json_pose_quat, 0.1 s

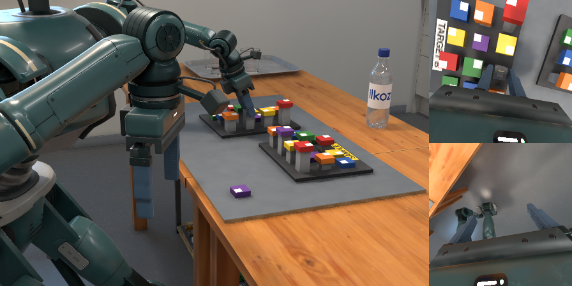R 355 -324 974, 0 0 -100, 0 -100 0, 110. L 341 557 814, 32 20 -93, 53 -85 0, 33. Base. Camera 578 -1010 1308, -20 92 -35, 98 21 0
{"right": {"position": [0.355, -0.324, 0.974], "rotation": [0.000, 1.000, 0.000, 0.000], "gripper": 0.110}, "left": {"position": [0.341, 0.557, 0.814], "rotation": [0.052, -0.944, -0.269, -0.184], "gripper": 0.033}, "base": [0.000, 0.000, 0.000]}

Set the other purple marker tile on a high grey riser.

{"left": {"position": [0.340, 0.557, 0.847], "rotation": [0.051, -0.944, -0.269, -0.182]}}
